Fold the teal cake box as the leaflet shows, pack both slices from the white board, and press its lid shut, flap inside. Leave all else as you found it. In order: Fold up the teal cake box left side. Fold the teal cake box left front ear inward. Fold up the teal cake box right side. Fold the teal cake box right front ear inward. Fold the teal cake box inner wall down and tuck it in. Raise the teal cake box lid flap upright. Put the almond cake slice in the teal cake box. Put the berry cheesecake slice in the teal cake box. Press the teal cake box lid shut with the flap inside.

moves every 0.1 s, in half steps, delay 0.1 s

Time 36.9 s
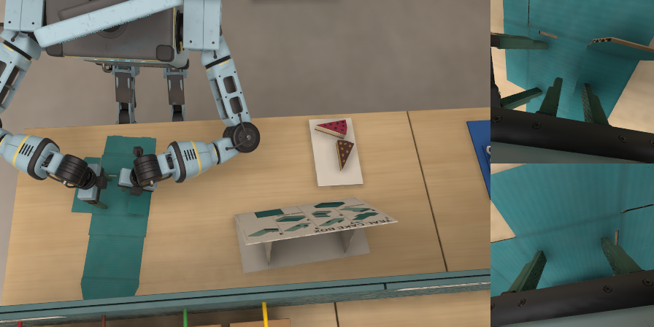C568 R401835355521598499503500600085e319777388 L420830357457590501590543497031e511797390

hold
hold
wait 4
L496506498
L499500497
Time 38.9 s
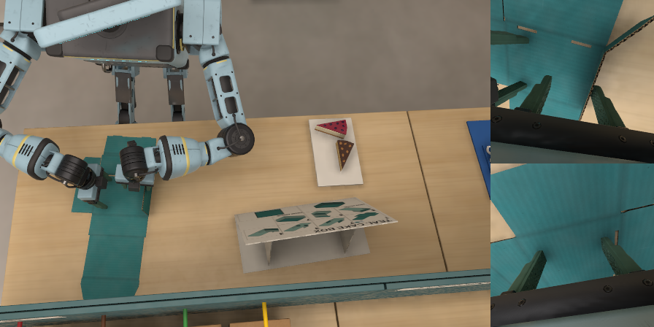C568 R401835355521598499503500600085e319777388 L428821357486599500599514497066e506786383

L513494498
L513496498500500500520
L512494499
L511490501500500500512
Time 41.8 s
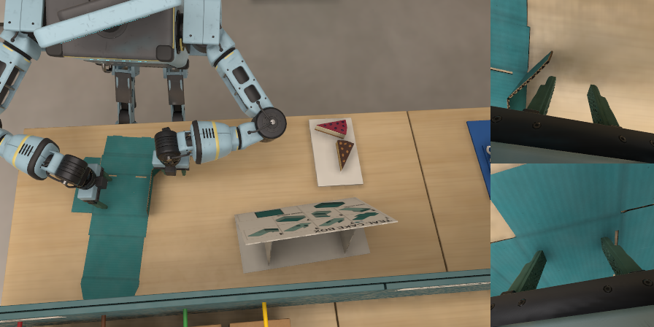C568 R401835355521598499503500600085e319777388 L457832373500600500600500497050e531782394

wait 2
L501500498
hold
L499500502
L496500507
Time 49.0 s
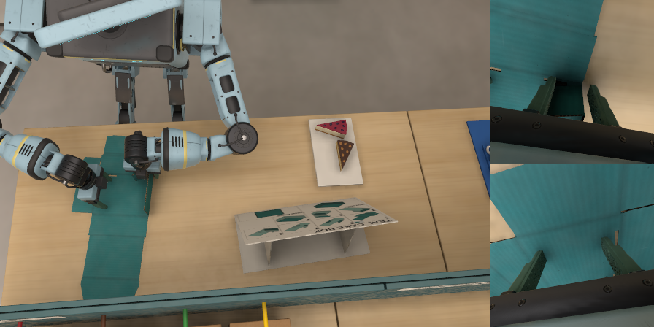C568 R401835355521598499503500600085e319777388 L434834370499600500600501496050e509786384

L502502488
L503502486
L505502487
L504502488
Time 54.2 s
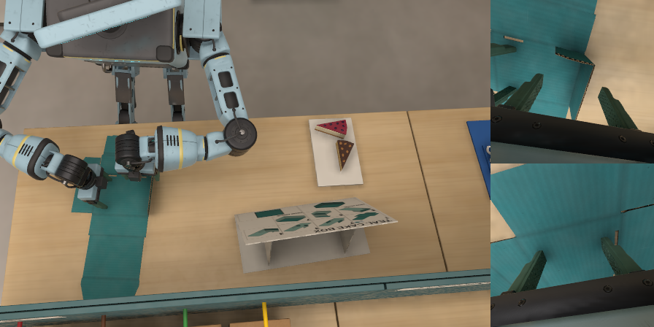C568 R401835355521598499503500600085e319777388 L433816363500600500600500497085e508772379

R498504504500506500500 L499500497500506500500
R494492503502514501500 L498500495499514502500
R487488502504522500500 L499500493499522502500
R481486501504526500500 L499500493498526504500
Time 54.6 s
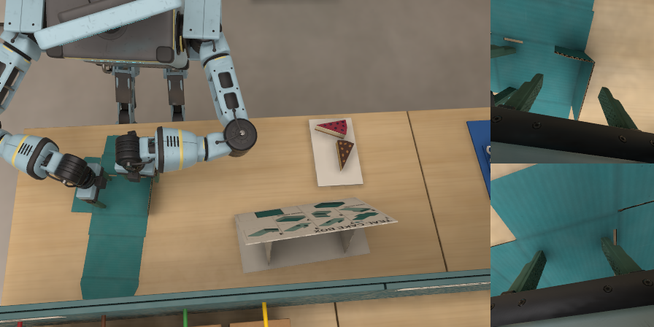C568 R399834356520598499512498599085e318777388 L433815362499600500599501487085e508772379

R478492502505528503500 L498500490498528504500
R477494501505530503525 L498500490498530504500
R477496501505530503500 L498502490498530504500
R476496503505528503500 L498502490498530504500
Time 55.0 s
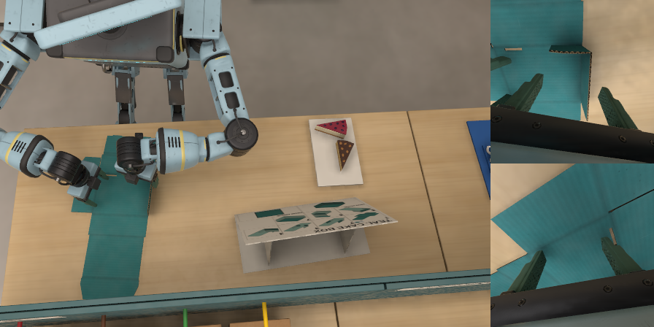C568 R394833356518598499534495594100e315776390 L432815360496600499594504466085e509772379

R476496503505528503500 L498500490498528504500
R477498501505528503500 L497500492498528504500
R481500501505530503500e491494504 L499500493498530504500
R488500501505530503500 L499502493498530504500
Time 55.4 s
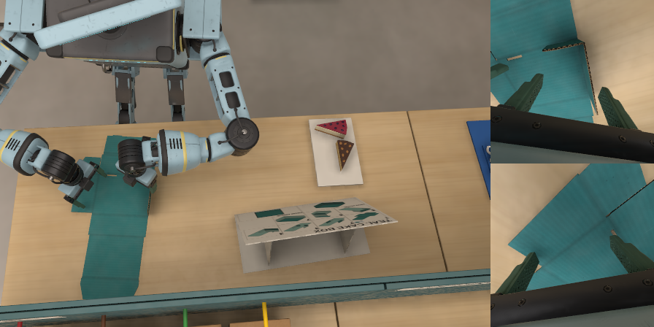C568 R390832357516599499554492584110e312776392 L432815358493600499584505446085e509772379

R493500501505528503500 L497500492498530504500
R492502503505528503500 L497500494498528504500
R493502505503530504500 L497500494498528504500
R494502508503528504500 L497502494498530504500
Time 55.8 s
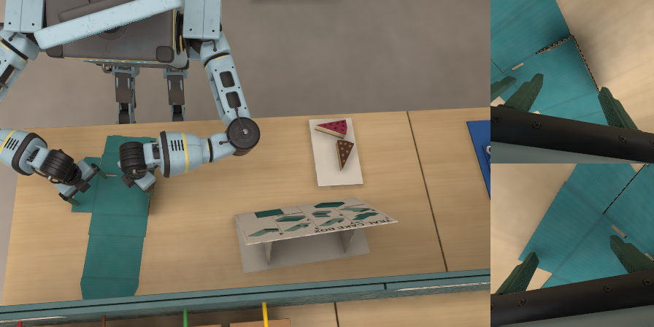C568 R388832357514599499571491570110e311776392 L431815356490600499570507429085e510772379

R493504510503528504500 L498502495498530504500e504494500
R494504508503530504500 L498502495498528504500
R495504509504530505500 L499500493498528504500
R496502507504528505500 L497500492497530505500
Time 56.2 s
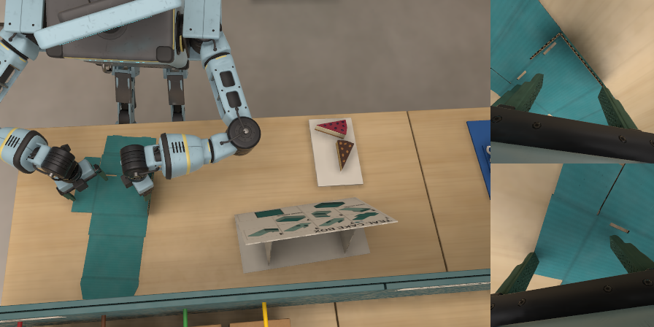C568 R387833359510599498585492552110e311777392 L431816355487599501552507415085e510771379

R496504507503528504500 L497502494495530504500
R495504509503528504500e500498500 L494504495495528504500
R497504510504530505500 L491510495495528504500
R499504506503530504500 L488516496495528504500
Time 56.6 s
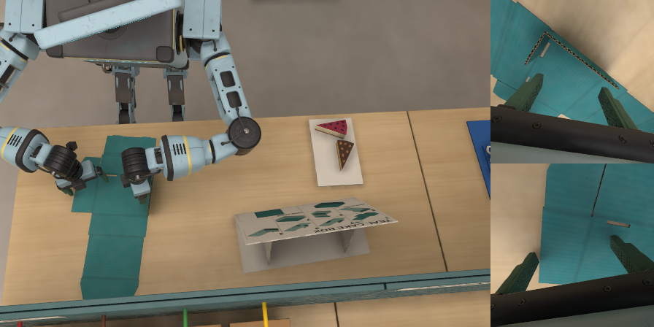C568 R386834361507600499595494532110e311777392 L430817354484599501531506405085e510772380

R501506503503528504500 L488524498495528504500
R501506498504528502500 L487528500495528504500
R502510492504530502500 L487542500495530504500
R502514488502528501500 L485554499494528503500
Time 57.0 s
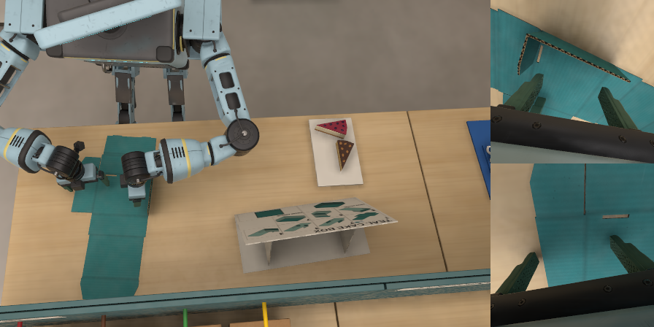C568 R386835361505600500599495510110e313779392 L427823353481598501509503401085e509776380

R502514488500522500500 L487554500494522503500
R500510491500516500500 L491544500496516503500
R501512494 L496526500499508502500
R501510498501502498500
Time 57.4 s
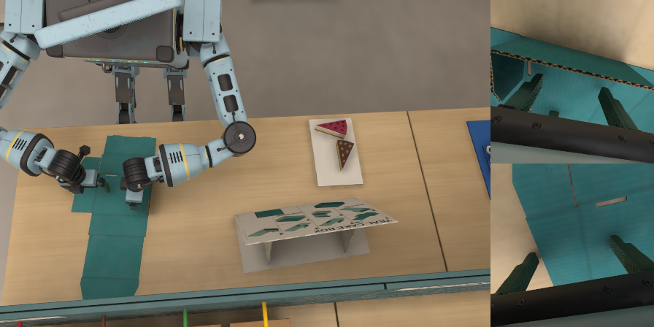C568 R386836359503600500600497497110e314780391 L425833353479598501497501400085e508781381

hold
L501500498
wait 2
L498504499
L498512499500500504500
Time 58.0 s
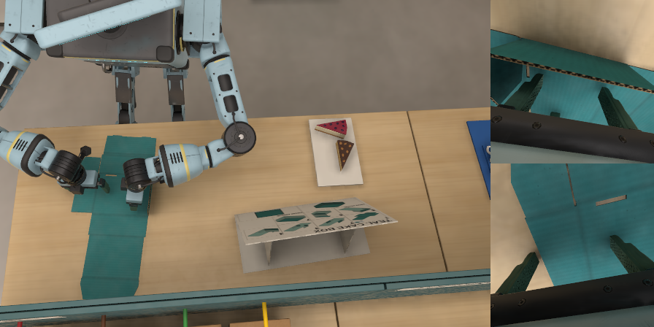C568 R386836358503600500600497497110e315780391 L425833353479598501497500400085e508781381

L498518499500500509500
L499522497501500512500
L496522498501500512500
L496526498500500509500
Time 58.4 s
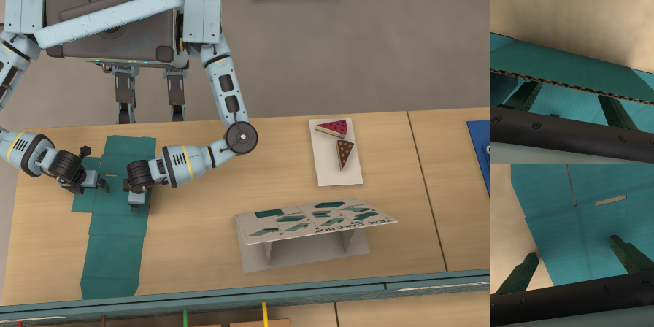C568 R386836358503600500600497497110e315780391 L424835353472596501497500400085e511784383

hold
hold
R503506499 L496528498500500500500
R505504498
R510504498
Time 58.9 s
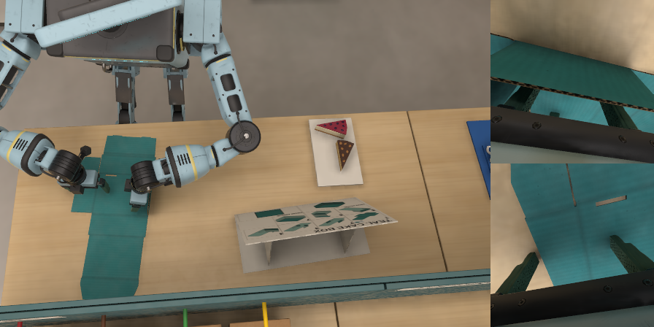C568 R386836359503600500600497497110e315780391 L424835353469595501497500400085e511784384

R513504498 L496526498
R513504498 L496524498
R510504498
R510504498
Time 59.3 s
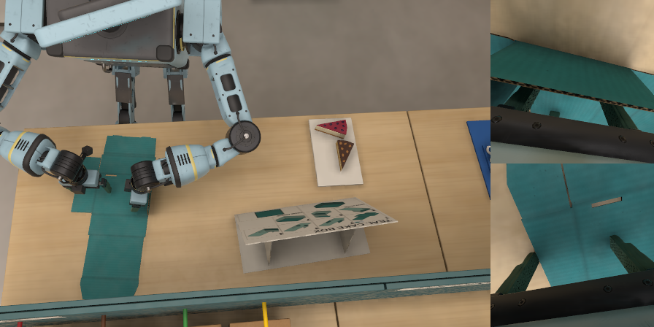C568 R388836359503600500600497497110e316780390 L424835353470595501497500400085e511784384

hold
R512504499
R513504500
hold
hold
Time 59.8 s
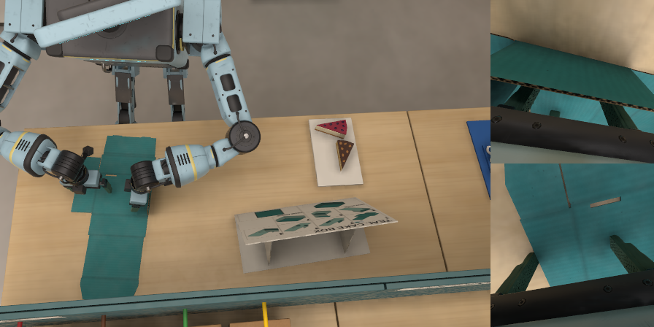C568 R388836358502600500600498497110e316780390 L424835353470595501497500400085e511784384

R513502500
R512498499
R512496499
R513494498
R513494498
R513492498
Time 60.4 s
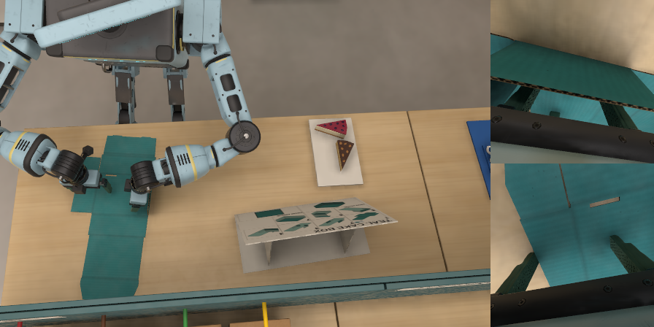C568 R388835358502600500600498496110e316780390 L424835353470595501497500400085e512784384

R513490498e502492496
R513488498e502492496
R513488498e502492496
R513488498
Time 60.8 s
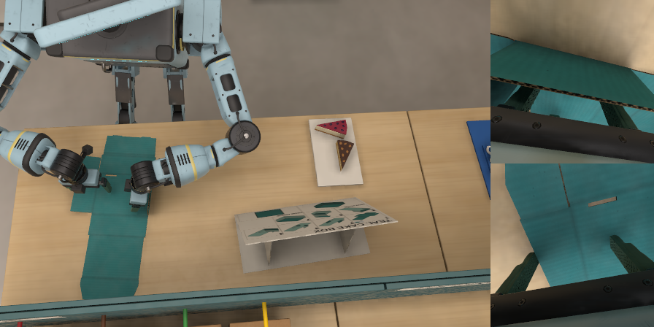C568 R388833358503600500600497496110e316778390 L424835353470595501497500400085e511784384

R514488498
R514488498
R514488498
R516486499
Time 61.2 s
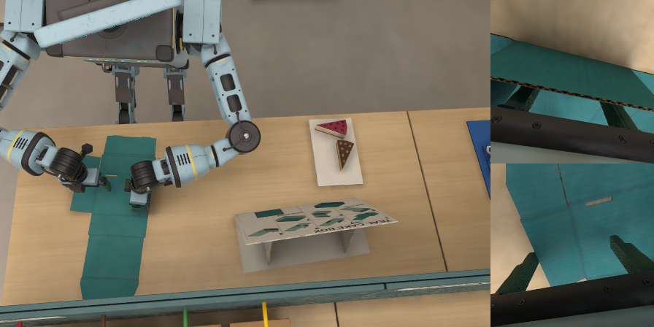C568 R389831358503600500600497496110e317777389 L424835353470595501497500400085e511784384

R518486500
R519486499
R519488499
R519488499
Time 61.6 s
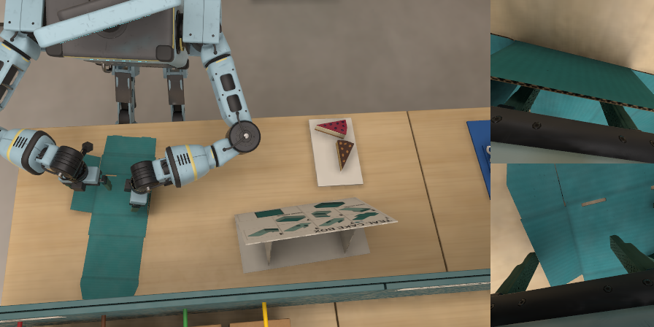C568 R390828358502600500600498497110e318776388 L424835353470595501497500400085e511784384

R520490497
R520490497
R522490498
R521492499
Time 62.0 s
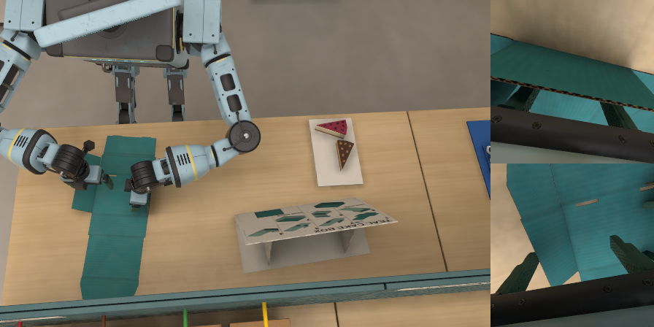C568 R392824358502600500600498496110e320774387 L424835353470595501497500400085e511784384

R518496500
R518498500
hold
hold
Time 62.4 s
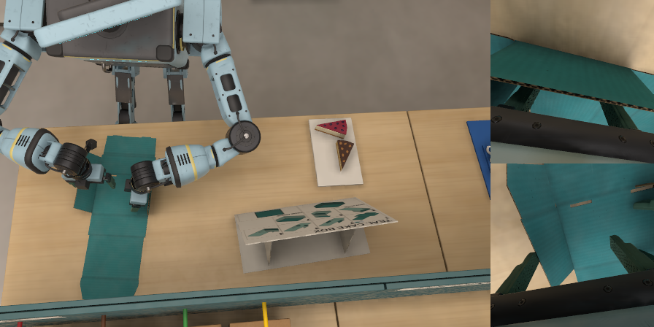C568 R394823358502600499600498497110e321774386 L424835353470595501497500400085e511784384

hold
R512502499
R517498498501500494500
R520498497
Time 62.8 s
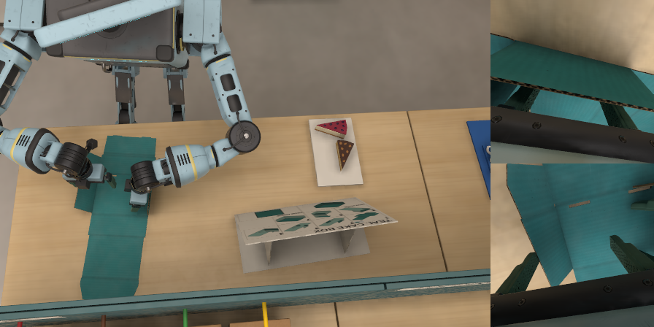C568 R395822358503600500600497497110e322774385 L424835353470595501497500400085e511784384

R519500499501500494500
R521500499
R522500500500498491500
R521502499
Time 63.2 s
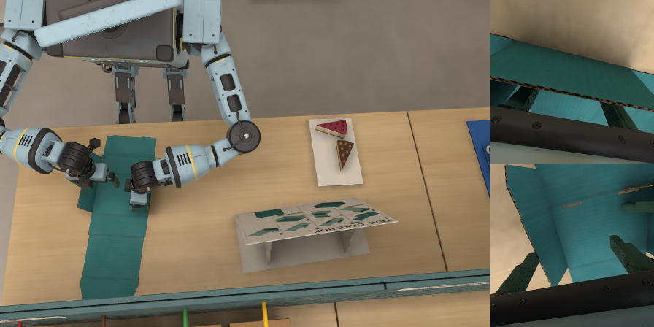C568 R399820358504600499600496497110e324773384 L424835353470595501497500400085e511784384

R516504499
R514504498
R513506500501500494491
hold
